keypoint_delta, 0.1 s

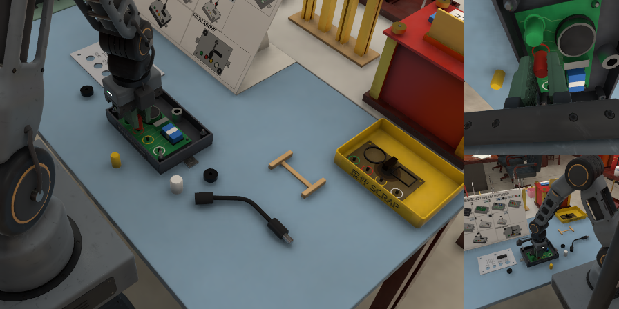R -156 731 736, 0 100 0, 76 0 65, 16. Base. Camera 787, 3 75 66, 100 -4 0

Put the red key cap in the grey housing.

R499503501512499511487499490 B500500500
